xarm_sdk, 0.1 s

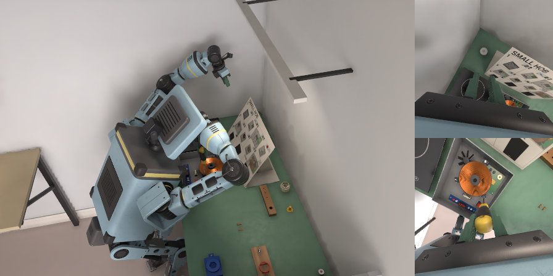R 357 -37 233, 1 0 -100, 47 -88 0, 31. L 663 270 352, 29 -1 -96, 0 -100 1, 22. Base. Camera -68 -1159 1454, 28 67 -68, 89 -44 -8
right.set_servo_cartesian([356.9, -36.5, 232.7, 179.9, -0.3, 28.1])
right.set_gripper_position(240)
left.set_servo_cartesian([662.8, 270.2, 352.2, 179.2, -17.1, 0.3])
left.set_gripper_position(170)
base.move(0.0, 0.0, 0.0)

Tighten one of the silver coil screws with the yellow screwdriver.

right.set_servo_cartesian([355.9, -35.4, 233.6, 179.5, 0.1, 54.6])
right.set_gripper_position(167)
left.set_servo_cartesian([662.7, 270.0, 352.5, 179.2, -17.1, 0.2])
base.move(0.0, -0.3, 0.0)
